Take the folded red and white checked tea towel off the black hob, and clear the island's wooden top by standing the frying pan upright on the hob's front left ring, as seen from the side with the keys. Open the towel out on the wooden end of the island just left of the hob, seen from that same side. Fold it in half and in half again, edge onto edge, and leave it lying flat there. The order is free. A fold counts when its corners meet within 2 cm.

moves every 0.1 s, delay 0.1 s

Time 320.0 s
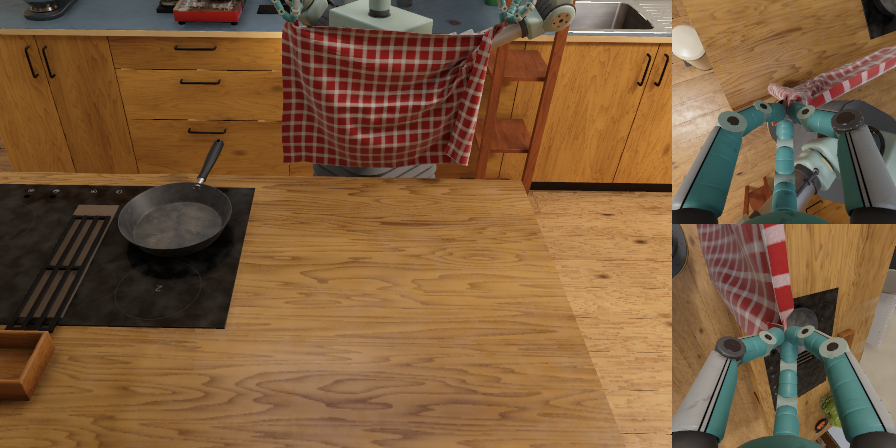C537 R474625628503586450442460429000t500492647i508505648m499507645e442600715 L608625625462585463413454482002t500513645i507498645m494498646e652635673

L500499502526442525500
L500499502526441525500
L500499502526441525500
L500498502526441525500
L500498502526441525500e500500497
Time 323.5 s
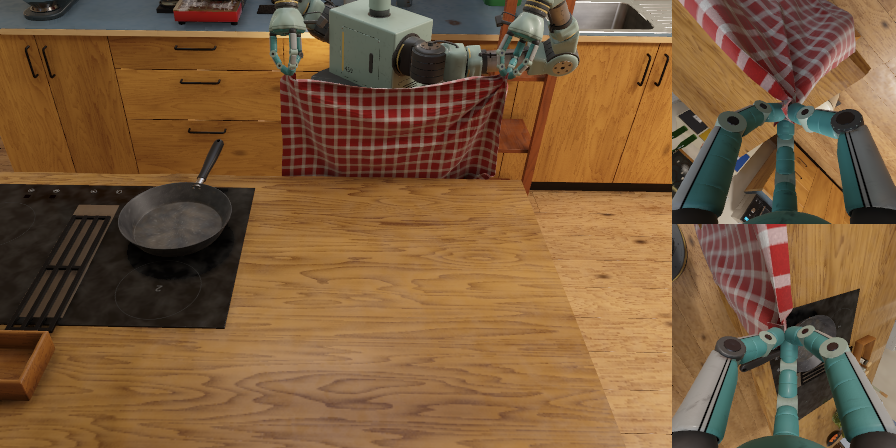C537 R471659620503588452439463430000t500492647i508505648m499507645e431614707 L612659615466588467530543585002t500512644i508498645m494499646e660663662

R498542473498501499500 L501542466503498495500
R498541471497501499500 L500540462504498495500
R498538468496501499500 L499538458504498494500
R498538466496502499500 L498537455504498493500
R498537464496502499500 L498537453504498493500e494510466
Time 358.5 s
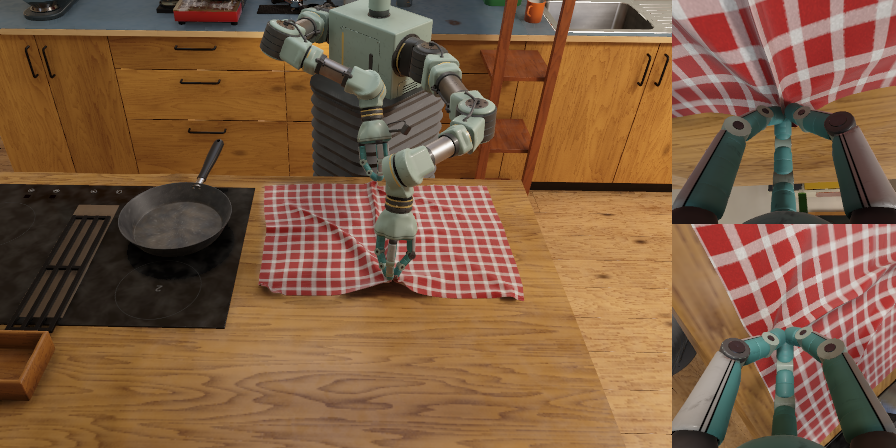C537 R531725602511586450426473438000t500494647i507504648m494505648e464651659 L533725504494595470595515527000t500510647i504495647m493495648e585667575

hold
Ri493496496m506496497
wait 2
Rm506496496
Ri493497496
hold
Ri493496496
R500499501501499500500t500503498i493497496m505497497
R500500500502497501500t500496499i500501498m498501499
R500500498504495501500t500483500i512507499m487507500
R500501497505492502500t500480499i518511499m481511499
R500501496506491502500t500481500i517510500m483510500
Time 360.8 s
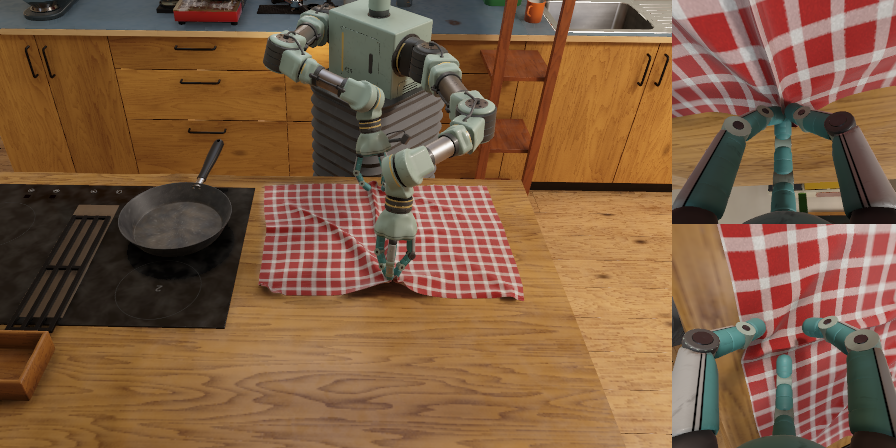C537 R531731599516593468444482419042t500471647i525514647m475515647e465661657 L533726504494595470595515527000t500510647i504495647m493495648e585667575

R500507502e502511498
R500506501e501509499
R500503501e501508499
Re500506500
hold
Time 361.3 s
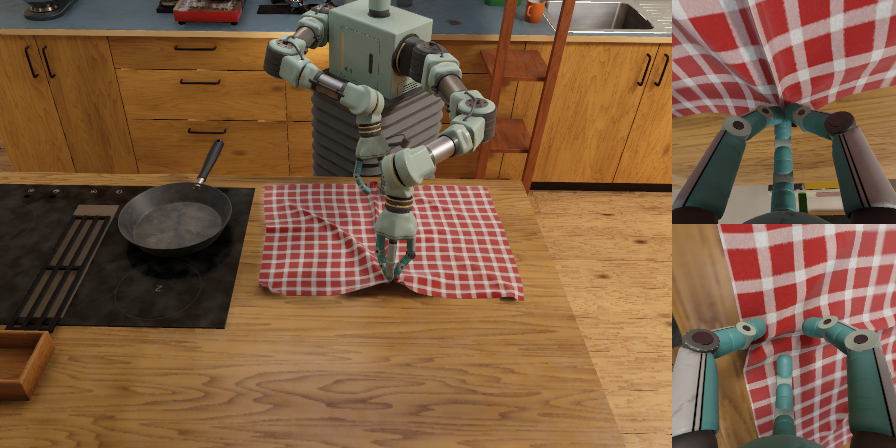C537 R531734599516593468444482419042t500472646i525514647m475515647e465664656 L533725504494595470595515527000t500510647i504495647m493495648e585667575

hold
Rt500499501m499499500
Rt500504501i495497500m504496500
R499503502m504497500
Rt500505500i495497500m504497500
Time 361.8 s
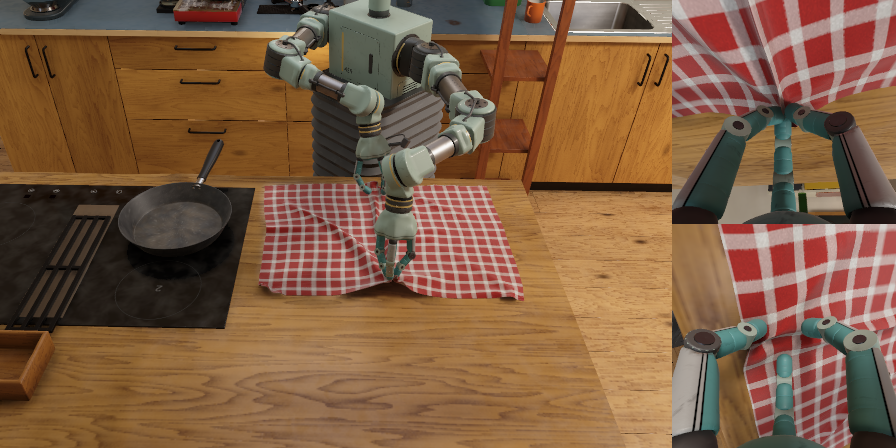C537 R532734599517593468444482419037t500474647i523513647m477514647e465664656 L533725504494595470595515527000t500510647i504495647m493495648e584667575

R498502502t500505500i495497500m504497500
Rt500505500i495497500m504497500
R498502502t500504500i495497499m504497500
Rt500504500i494497499m504497500
Rt500504500m504497500
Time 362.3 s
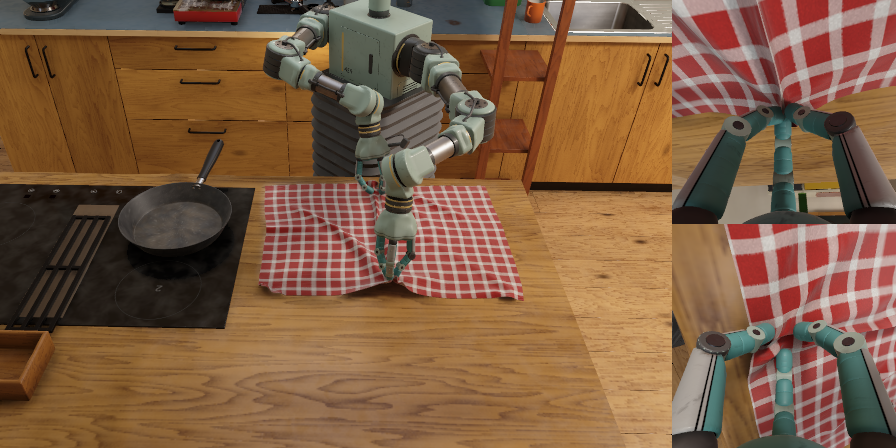C537 R531734599516593468444482419022t500482646i516509647m483510646e464665656 L533726504494595470595515527000t500510647i504495647m493495648e584667575

R499501503i495498500m504497500
R499502503t500504501i496498500m504497500
Ri495498500m504497500
Rt500504500i495497499m504497500
R498502502t500504500i495497499m504497500
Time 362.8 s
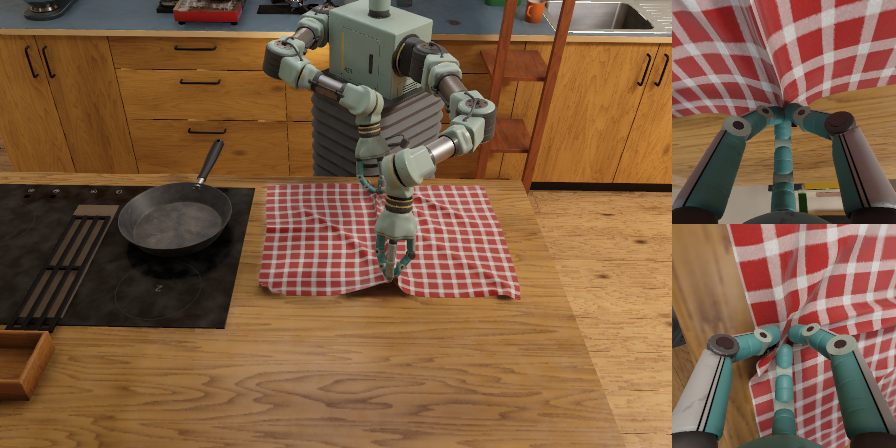C537 R531734600517593468444482419009t500488646i511507647m489507647e464665657 L533725504494595470595515527000t500510647i504495647m493495648e585667575

R498502502t500504500i495497499m504497500
Rt500504500i495497500m504497500
R498502502t500499500i495497500m501498500
Ri494496499m500498499
Ri493495499
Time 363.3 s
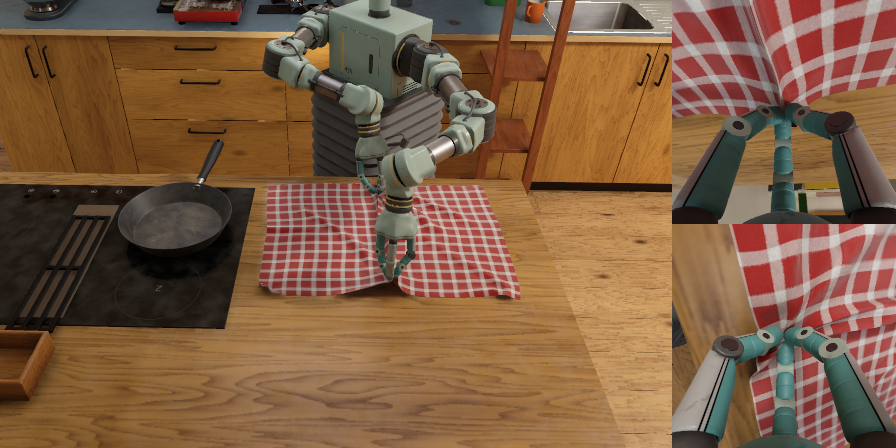C537 R531734600517593467444482419004t500489647i507505648m492507648e464665657 L533725504494595470595515527000t500510647i504495647m493495648e584667575

Rt500508496i489493492m511492493
R499502503t500521488i475485478m525484481
Rt500531479i464478461m535478466
Rt500532477i463477459m536477463
hold
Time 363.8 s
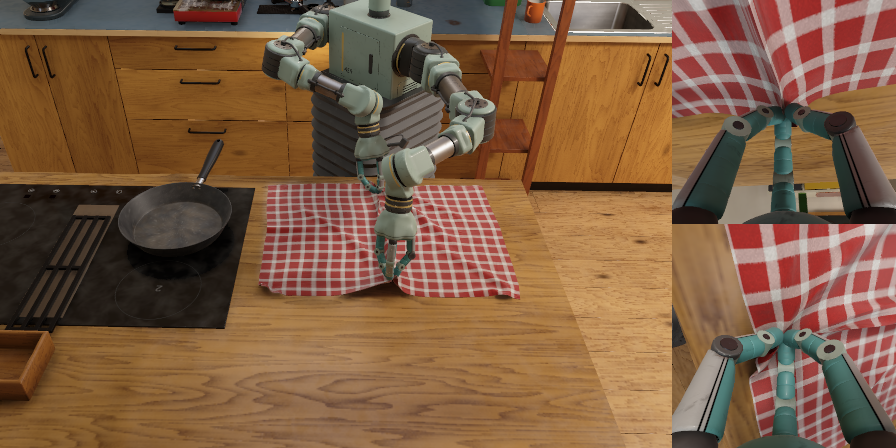C537 R531735600516593467443482420000t500491646i504505647m495506646e463665657 L533726504494595470595515527000t500510647i504495647m493495648e584667575

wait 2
R501489503500501499500 L501493502500498501500
R502477503500503498500 L502487502500497501500
R503465503500504497500 L503482503500496501500
R503460504500504497500t500526482i468479468m530479471 L504479504500497501500
R504457505500504496500t500521487i474483476m525483479 L505475504500497501500
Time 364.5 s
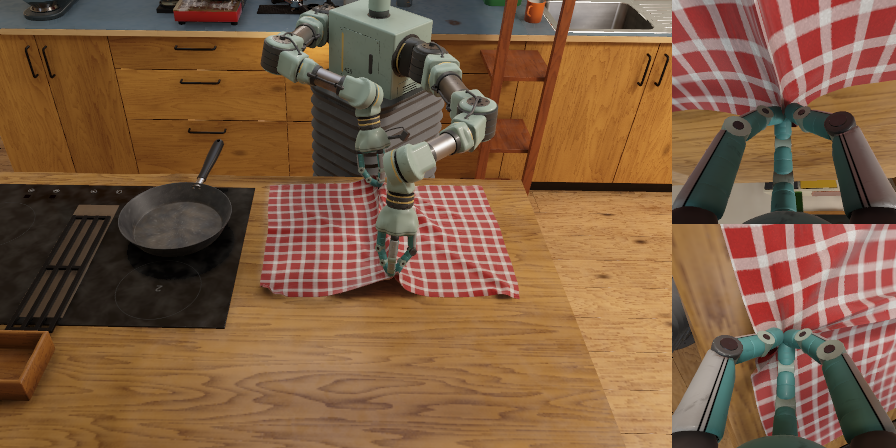C537 R531727600517593467441483421000t500491646i504504647m495506646e463661657 L534722504494595470594516530000t500510647i504495647m493495648e585666575

R505455505500504495500t500515492i480487484m518487487 L506469504500497501500
R506452505500505494500 L507462504500496501500
R507450505500505493500 L508456505500496501500
R507447506500504493500 L509450506500496500500
R509445507500504492500 L510446507499496500500
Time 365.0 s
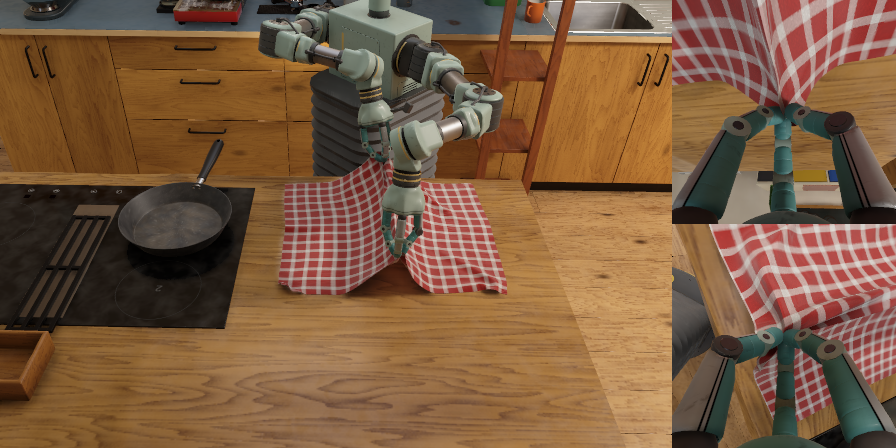C537 R534707601523591466434488426000t500490646i504504647m494506646e462651660 L536708505493595469592518535000t500510647i504495647m493495648e587660576

R509444507501504492500e500482505 L511444507499496500500
R509445507501504492500 L511444507499496500500
R509446506501503492500 L510445506499497500500
R509447506501503492500 L510446506499497500500
R509448505501503492500 L509447506
